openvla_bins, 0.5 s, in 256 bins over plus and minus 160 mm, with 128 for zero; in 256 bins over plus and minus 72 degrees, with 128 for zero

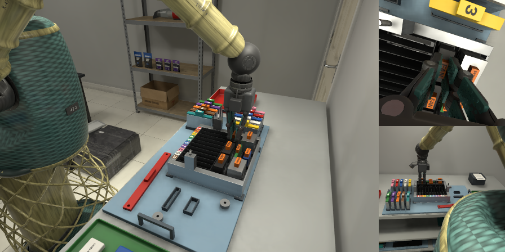R 146 19 742, 0 86 51, 90 22 -37, 12. Base. Camera 1372, -1 -86 -51

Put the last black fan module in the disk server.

128 130 129 128 128 128 50 128 128 128
